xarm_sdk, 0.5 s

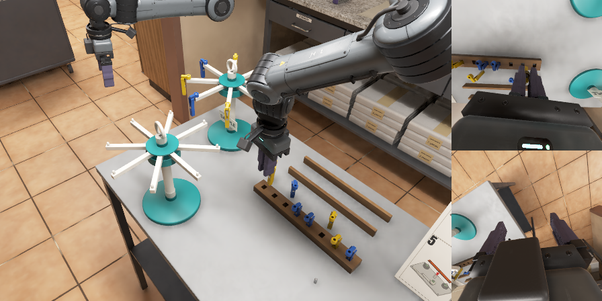R 607 -210 1024, 9 0 -100, 0 -100 0, 94. L 303 278 947, 1 0 -100, 16 -99 0, 12. Base. Camera 643 820 1594, -28 -68 -68, -92 39 0
right.set_servo_cartesian([607.3, -210.2, 1023.5, 179.9, -5.4, 0.1])
right.set_gripper_position(850)
left.set_servo_cartesian([303.4, 277.8, 946.7, 179.8, -0.7, 9.1])
left.set_gripper_position(105)
base.move(0.0, 0.0, 0.0)

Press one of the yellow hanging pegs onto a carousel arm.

right.set_servo_cartesian([607.5, -210.3, 1023.8, 179.8, -5.4, 0.1])
left.set_servo_cartesian([392.2, 237.0, 1043.8, 179.7, -1.8, -19.0])
left.set_gripper_position(2)
